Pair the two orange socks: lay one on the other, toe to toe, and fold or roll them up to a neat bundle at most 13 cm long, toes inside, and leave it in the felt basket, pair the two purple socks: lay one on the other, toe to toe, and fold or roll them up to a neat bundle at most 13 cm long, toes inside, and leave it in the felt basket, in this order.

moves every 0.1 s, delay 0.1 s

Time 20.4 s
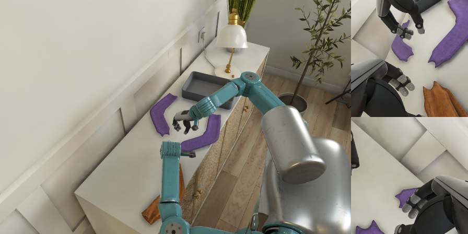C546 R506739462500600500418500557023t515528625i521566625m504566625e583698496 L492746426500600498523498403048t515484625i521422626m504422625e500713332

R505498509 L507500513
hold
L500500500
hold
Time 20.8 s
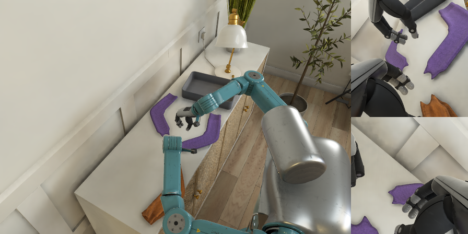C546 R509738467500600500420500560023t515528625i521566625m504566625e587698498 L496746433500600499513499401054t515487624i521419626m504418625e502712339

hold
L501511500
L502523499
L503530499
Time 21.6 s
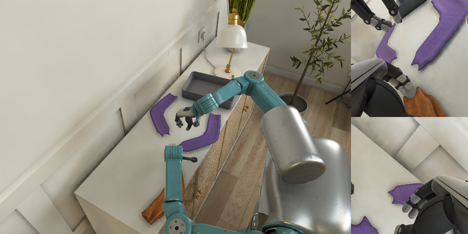C546 R509738467500600500420500560023t515528625i521566625m504566625e587698498 L497760432500600499513499401054t515487624i521419626m504418625e503720337

L501504494t500492500i500507500m500508500
L501502492t501489500i500511500m500511500
L501502491t502487498i499509498m500504499
L501502491t503473492i499518495m500509497
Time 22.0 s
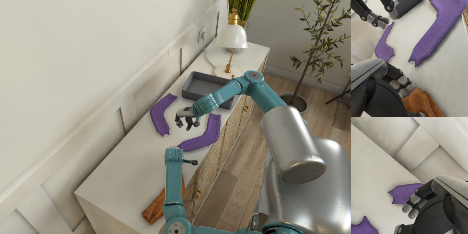C546 R509738467500600500420500560023t515528625i521566625m504566625e587698498 L497761430500600499513499401035t514478624i521428626m504428626e503721335

L501502492t504463485i499524491m500513495
L501502495t503470487i500520493e498498494
Lt502482492i500514495m500509498
Lt502482492i499516494m500506499
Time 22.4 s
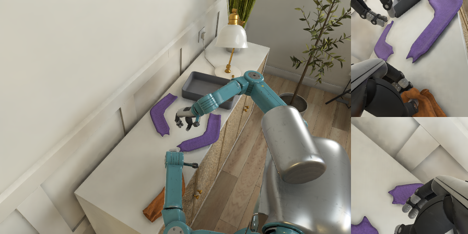C546 R509738467500600500420500560023t515528625i521566625m504566625e587698498 L498762427500600499513499401001t517456618i521441622m504440621e502722332

Lt502482492i499518494m500506499
Lt502480491i499519493m500507499
L500500500t503479490i499521492m501508498
Lt503478489i498522491m501508497
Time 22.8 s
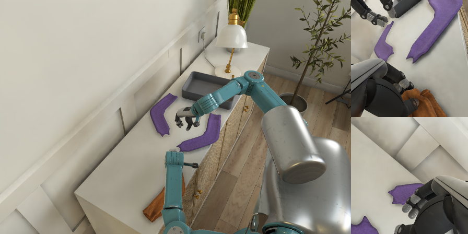C546 R509738467500600500420500560023t515528625i521566625m504566625e587698498 L498762427500600499513499401000t517455620i521441624m504442623e502721332

Lt503477488i500523490m501509497
hold
Lt504476487i500524489
Lt504475487m500509496
hold
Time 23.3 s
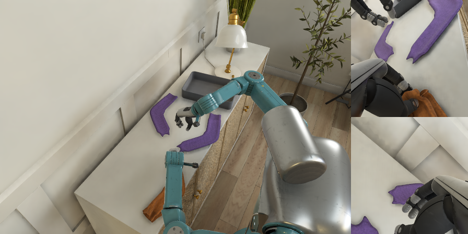C546 R509738467500600500420500560023t515528625i521566625m504566625e587698498 L498762427500600499513499401000t515456620i518441624m505444623e502721332

Lm500509496
L499495497501501500500
L498485492502504500500t502475486i496524489
L495475484504507500500
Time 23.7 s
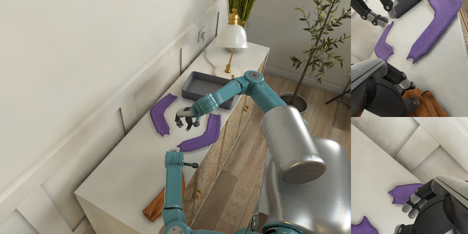C546 R509738467500600500420500560023t515528625i521566625m504566625e587698498 L498761427500600500512500401000t518455620i524442625m504445623e502721331

L493468477506511500500t502474486
L492468471507513500500i497525488m501508496
L491472468508515500500m501509496
L490480465509517499500
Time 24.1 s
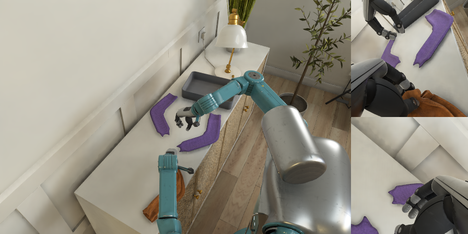C546 R509738467500600500420500560023t515528625i521566625m504566625e587698498 L495749418500600508498508400000t517455621i522442625m504446623e499718321

L489489464509517498500
L489498464509517498500t502473485i497526488
L488507464509517497500
L489514467508516497500t502473485
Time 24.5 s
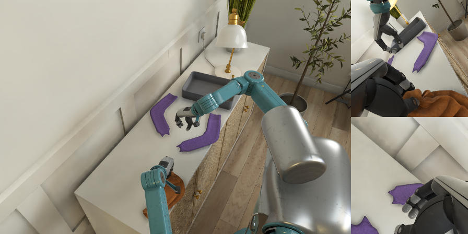C546 R509738467500600500420500560023t515528625i521566625m504566625e587698498 L490743404505598520475521406000t518455621i522441625m505446624e499721307

L491520471507514497500m500510495
L493522477505511497500i496527487
L494521482503509498500
L496515488502506499500t501476487i497523489m500507496
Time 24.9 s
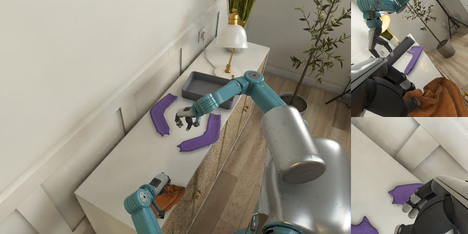C546 R509738467500600500420500560023t515528625i521566625m504566625e587698498 L487750392514595529458532415000t518455621i523442626m505446624e503728300

L498508495t499493496i498510495m499498499
Lt498514502i499494499m499487501
L500500500t498521503i501489499m499484501
Lt498524503i500487500m500484501
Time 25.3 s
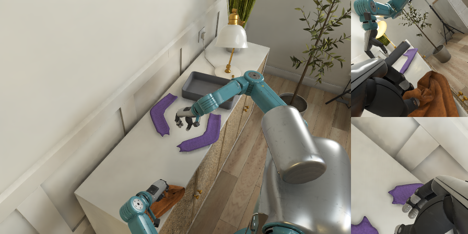C546 R509738467500600500420500560023t515528625i521566625m504566625e587698498 L486754389517594530454534418000t517457621i521441625m504443624e504730300

Lt499514502i500491501m500492501
Lt500505501i500497501m500498501
Lt500499500
L501494501498500501500i500501500m500501500
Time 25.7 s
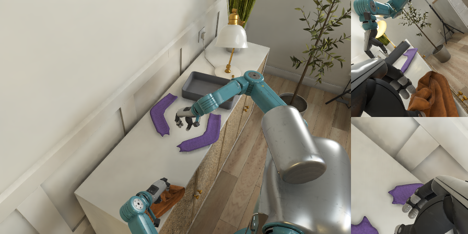C546 R509738467500600500420500560023t515528625i521566625m504566625e587698498 L486754389517594530454534418035t515478624i521429625m504429625e504730300

L502484503495500503500e493484503
L506484509491500505500
L511496517489500506500
L509509515490500505500t500499500i500502500m500501500
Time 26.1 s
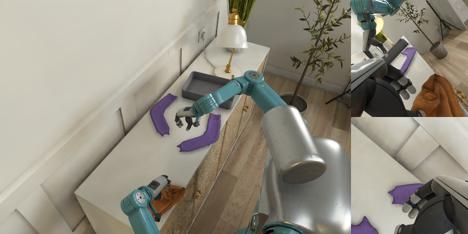C546 R509738467500600500420500560023t515528625i521566625m504566625e587697498 L487750390513596523452526416032t515477624i521430625m504430625e502725301

L501516502493500504500t500494499i500505499m500503499
L492514487496500502500t500500501i500501500m500501500
L486508478t501490498i500506498m500504499
L483502475t500501500i500501500m500501500
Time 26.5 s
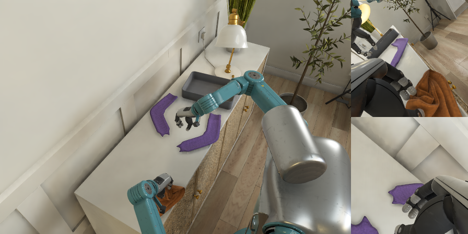C546 R509738467500600500420500560023t515528625i521566625m504566625e587698498 L487755391507599512451514414026t515474624i521433625m504431625e501724304

L482500474t500494499i500503500m500502500
L482498474t501486496i500508498m500505498
L483495474499500500500t503472490i499518494m500510497
L485487478497500501500t504469486i499521492m501512496
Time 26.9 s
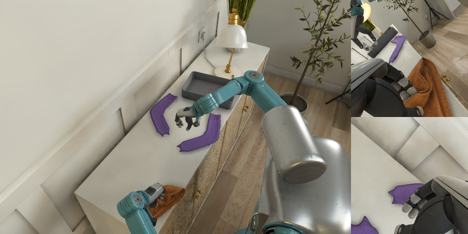C546 R509738467500600500420500560023t515528625i521566625m504566625e587698498 L480755380507599512451514414017t516467623i521437624m504434625e501723299

L489476485496500503500t502482492i499513495
L498470499494500504500t502487494i500511496m500503499e493478503
L510473516493502504500t500499499i500503499m500496501e491479514
L520482532494504503500t499514504i500493502m499490503e492486525
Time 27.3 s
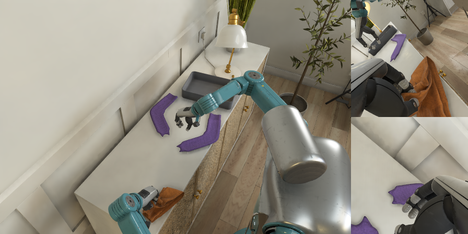C546 R509738467500600500420500560023t515528625i521566625m504566625e587698498 L475747374504600507451508413000t516456620i521442623m505444622e500717297

L526493542496505502500t499525504i500484502m500483503e494494532
L528500545497505501500t499519505i500489503m500492503e496498535
L527503545498505501500t499514502i500490501m500492501e498499537
L523503539499505501500t500503500i500499500m500499500e499499533
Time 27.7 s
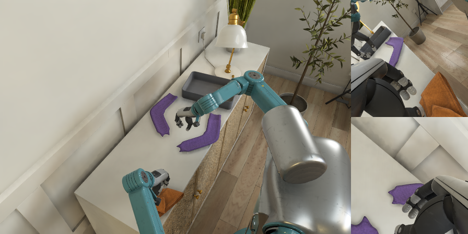C546 R509738467500600500420500560023t515528625i521566625m504566625e587698498 L485742390500600500445500416030t515475624i521430625m504430625e497713310

L517502529499504501500t500506500i500494500m500494500
L511501517t500510500i500490500m500490500
L505500508t500510500i500489500m500490500
Lt500507500m500493500
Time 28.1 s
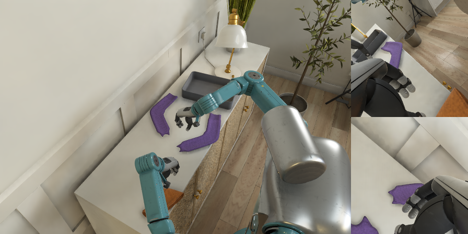C546 R509738467500600500420500560023t515528625i521566625m504566625e587698498 L493743402499600498441498420039t515480624i521426626m504426625e497713321

hold
hold
hold
L494499492t500499500i500502500m500501500
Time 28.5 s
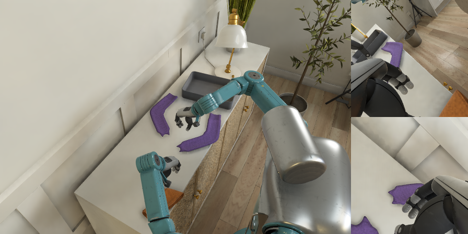C546 R509738467500600500420500560023t515528625i521566625m504566625e587698498 L493743403499600498441498420057t515489625i521417626m504417625e497713321

L487499484t500496500m500503500
L479499476501500500500t500494500m500501500
L475498471t501485498i500508499m500504499
L474497469501501499500t500496500i500505500m500505500
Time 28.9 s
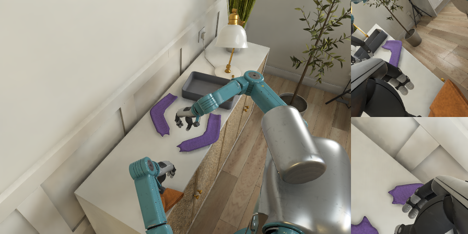C546 R509738467500600500420500560023t515528625i521566625m504566625e587698498 L487743395499600499441499419051t515485625i521419625m504419625e497713317

L475497470t500498500i500505500
L480498476i500502500m500504500
L486499483t500494499i500504499m500501499
L493499492500500500500t500501500i500501500m500502500
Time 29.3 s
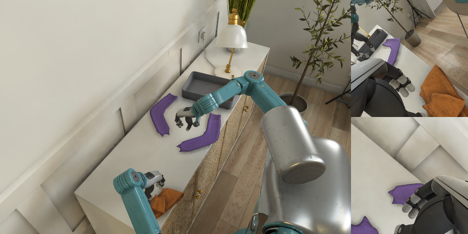C546 R509738467500600500420500560023t515528625i521566625m504566625e587698498 L477742384500600500440500420040t515480624i521425625m504425625e497712311

Lt500494499i500504500m500502500
L499500500t500503501i500499501m500501501
hold
hold
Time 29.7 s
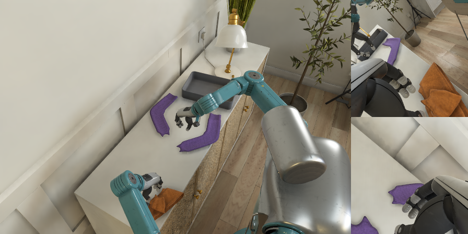C546 R509738467500600500420500560023t515528625i521566625m504566625e587698498 L476742383500600500440500420036t515478624i521427625m504426625e497712310

L504504502500493500500t500504500i500497500m500497500
L508508504500487500500t500502500i500498500m500499500e503505484
L510510504500484500500t500505500i500495500m500495500
L510510504500484500500t500502500i500499500m500499500
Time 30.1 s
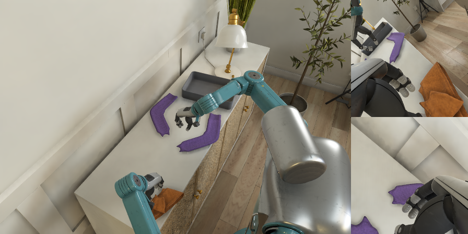C546 R509738467500600500420500560023t515528625i521566625m504566625e587698498 L478744384500600500450500413042t515482625i521424626m504424626e497713307

L510513504501485500500t500506500i500495500m500495500
L508515504501487500500
L505518502500492500500
L502521501
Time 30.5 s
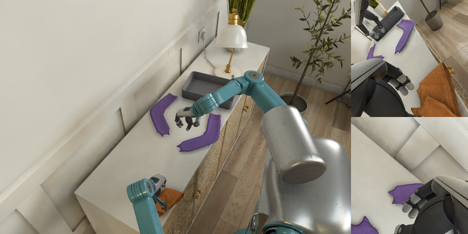C546 R509738467500600500420500560023t515528625i521566625m504566625e587698498 L482749386500600500469500405052t515487625i521420626m504419626e499717301

L500519500i500499500
L500515499t500495500i500503500m500503500
L499508496t500494500i500505500m500505500
L498503493t500492500i500507500m500508500
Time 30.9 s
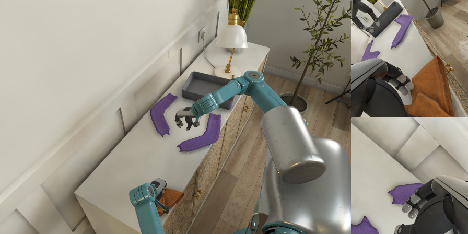C546 R509738467500600500420500560023t515528625i521566625m504566625e587698498 L482756385500600500470500405051t515486625i521420626m504420626e500720300

L498500492t500490500i500507500m500507500
L498500493t501492499i500506499m500503499
L498500493t500499500i500503500m500502500
L497500492t500497500i500506500m500507500
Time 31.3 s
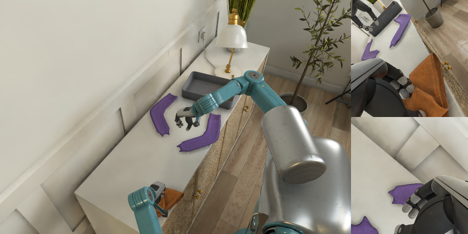C546 R509738467500600500420500560023t515528625i521566625m504566625e587698498 L481757382500600500470500405033t515476624i521428625m504427625e501721298

Lt500495500i500510500m500511500
Lt500496500i500506500m500505500
Lt500495500i500506500m500505500
Lt500496500i500505500m500505500
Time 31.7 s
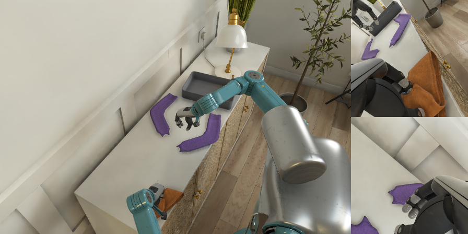C546 R509738467500600500420500560023t515528625i521566625m504566625e587698498 L480757381500600500470500405022t515473624i521436625m504435625e501721296

Lt500495500i500506500
Lt500495500i500506500m500506500
Lt500495500i500506500m500505500
Lt500495500i500506500m500505500
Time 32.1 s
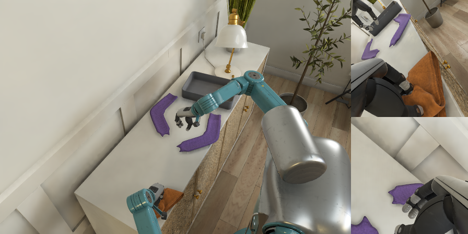C546 R509738467500600500420500560023t515528625i521566625m504566625e587698498 L480757381500600500470500405010t515467625i521442626m504442626e501721296

Lt500495500i500506500m500506500
Lt500494500i500507499m500506500
Lt500494499i500507498m500506499
Lt500493499m500506499
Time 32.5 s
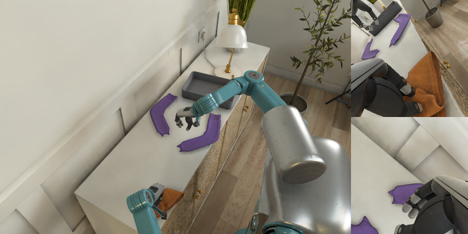C546 R509738467500600500420500560023t515528625i521566625m504566625e587698498 L480757381500600500470500405000t516463625i521448626m504448626e501721296

L502494504500499500500t500491498i499506498m500502499
L504485509500497500500t502478492i498515494m500506497
L506477516500495500500t504465483i497524488m501511493
L508472522500494500500t505459477i497528484m501513492
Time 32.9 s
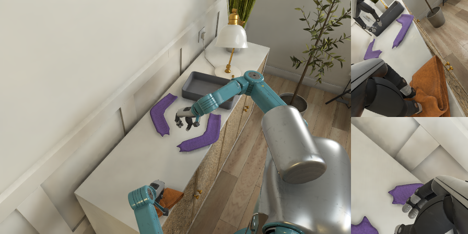C546 R509738467500600500420500560023t515528625i521566625m504566625e587698498 L481754382500600500471500404000t515463625i521449626m504450626e500720297

L510473527500492500500e493484517
L512476529500491500500
L513482532501491500500i496528485
L514488535501490500500t505460478m500512493
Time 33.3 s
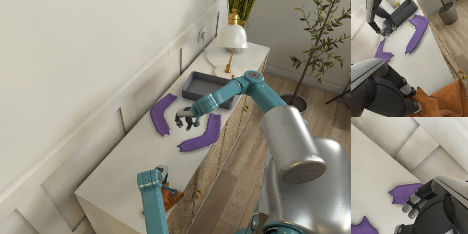C546 R509738467500600500420500560023t515528625i521566625m504566625e587698498 L486742395500600500484500401000t515462625i522449626m505451625e498714304

L514496537500489500500
L515502537500489500500
L514508535500490500500t505459478
L513514531501491500500m501512493
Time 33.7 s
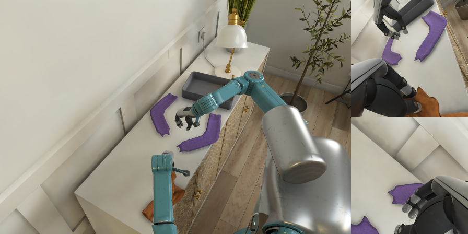C546 R509738467500600500420500560023t515528625i521566625m504566625e587698498 L492741410500600500499500400000t515462625i522449626m504452625e497712316

L510518527501492500500
L509520522500494500500
L507519518500495501500i495528484
L505517514501496501500e503505510
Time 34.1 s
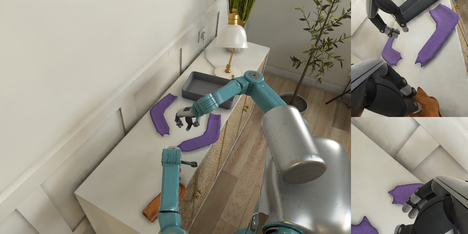C546 R509738467500600500420500560023t515528625i521566625m504566625e587698498 L497748421500600499510499400000t515462625i522449626m503453624e499715326

L503512508
L502505503500499500500
hold
L500500500
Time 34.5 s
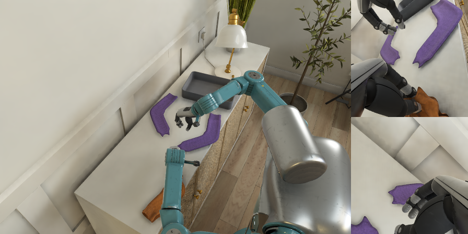C546 R509738467500600500420500560023t515528625i521566625m504566625e587698497 L498753424500600500513500401000t515461625i522449626m503452624e500716329

hold
L499500502
L499501508
L498503514
L497504517
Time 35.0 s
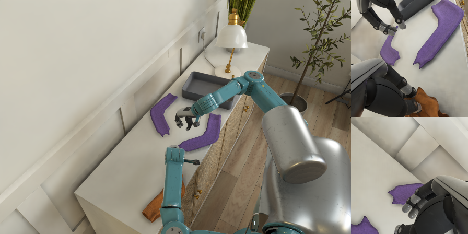C546 R509738467500600500420500560023t515528625i521566625m504566625e587698498 L498753426500600500513500401000t515461625i522449626m503452624e500716330

L497504518
L498503517
L499502513
L499501507
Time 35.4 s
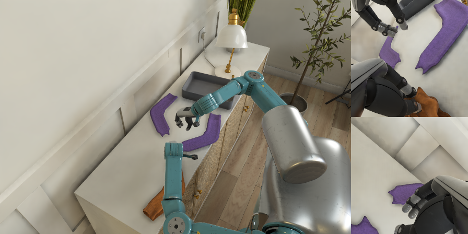C546 R509738467500600500420500560023t515528625i521566625m504566625e587698498 L497754433500600500513500401000t515461625i522449626m503452624e502716337

hold
hold
hold
L499492493502503500500
L497483486504506501500
